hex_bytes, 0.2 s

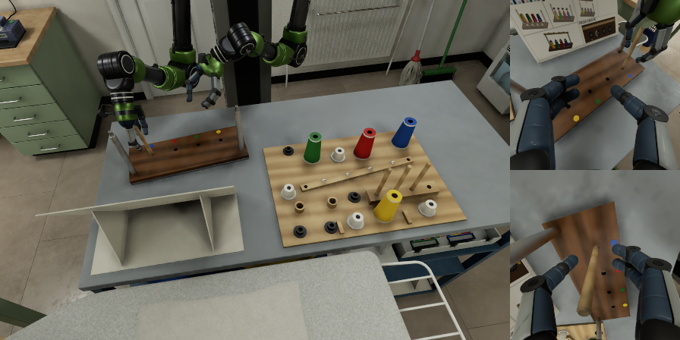R -397 708 668, 0 100 0, -8 0 100, 49, tips 0 -34 146, 12 33 147, -12 33 146. L -207 642 771, -38 57 -73, -89 0 46, 44, tips 0 31 145, 12 -30 147, -12 -30 147. Base. Camera 813, -3 80 60, 100 4 0

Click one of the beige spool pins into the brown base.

7BA7E98018008008009A6800800800800800800800800800800800800800800800A58800800800800800800800800800800800800
